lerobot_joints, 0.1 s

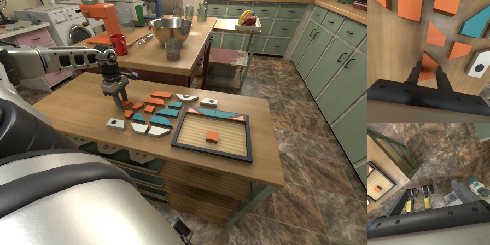R joints 109 40 -79 79 -79 115 -137, 479 -237 314, 0 0 -100, 0 -100 0, 110. L joints 102 90 -118 79 -87 74 -77, 336 595 24, 0 0 -100, -91 -42 0, 36. Torso joints 322. Base. Head 39 46. Camera 103 51 436, 54 44 -72, 63 -78 0
{"right_j1.pos": 108.8, "right_j2.pos": 40.1, "right_j3.pos": -78.7, "right_j4.pos": 79.2, "right_j5.pos": -79.2, "right_j6.pos": 115.3, "right_j7.pos": -137.0, "right_grip.pos": 100, "left_j1.pos": 101.7, "left_j2.pos": 90.0, "left_j3.pos": -117.8, "left_j4.pos": 78.7, "left_j5.pos": -86.5, "left_j6.pos": 74.3, "left_j7.pos": -77.2, "left_grip.pos": 33, "t1.pos": 321.6, "forward.pos": 0.0, "left.pos": 0.0, "turn_left.pos": 0.0, "pan.pos": 38.9, "tilt.pos": 45.9}

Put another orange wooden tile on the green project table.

{"right_j1.pos": 108.8, "right_j2.pos": 40.1, "right_j3.pos": -78.7, "right_j4.pos": 79.2, "right_j5.pos": -79.2, "right_j6.pos": 115.3, "right_j7.pos": -137.0, "right_grip.pos": 100, "left_j1.pos": 101.6, "left_j2.pos": 90.0, "left_j3.pos": -117.8, "left_j4.pos": 78.7, "left_j5.pos": -86.5, "left_j6.pos": 74.0, "left_j7.pos": -77.2, "left_grip.pos": 25, "t1.pos": 321.6, "forward.pos": 0.0, "left.pos": 0.0, "turn_left.pos": 0.0, "pan.pos": 38.7, "tilt.pos": 45.9}
